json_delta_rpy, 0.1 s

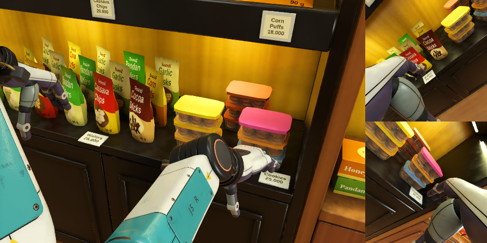R 386 -444 683, 21 -26 -94, 95 -17 26, 93, tips 15 -10 122, 21 103 119, 4 105 122, -13 105 119, -28 102 98. L 309 -43 793, 0 0 -100, -100 0 0, 93, tips 15 10 122, 21 -103 119, 4 -105 123, -13 -106 119, -28 -102 98. Camera -123 -501 1151, 79 30 -54, 37 -93 1

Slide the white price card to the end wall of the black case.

{"right": {"position": {"x": -7.7, "y": 2.1, "z": 3.7}}, "left": {"position": {"x": 0.1, "y": 0.0, "z": 0.0}}}
